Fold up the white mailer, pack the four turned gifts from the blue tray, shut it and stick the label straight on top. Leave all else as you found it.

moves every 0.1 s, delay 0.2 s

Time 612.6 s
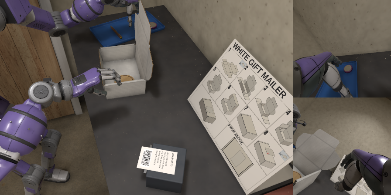C548 R465655411563571530564430531052t515513624i521581625m504580626r487581621e389655321 L486670548525597506450519416096t515509624i521397625m504397626r487396622e394663521

L533502537497480497500
L531502534498482498500
L520501521499489498500
L508499508501495499500
L502499501501499499500
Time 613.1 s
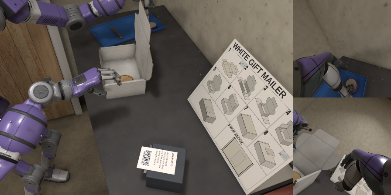C548 R465655411564571530564430531052t515513624i521581625m504580626r487581621e389655321 L503671566525596509481514403096t515509624i521397625m504397626r487396622e417651516

hold
L501503500500500501500t500496500i500501500m500502499r500503500
L502515500497500505500t500491500i500507500m500507499r500508500
L503528501493500509500t500489500i500511500m500511500r500512500
L504535502491500512500t500495501i500503500m500502500r500505500
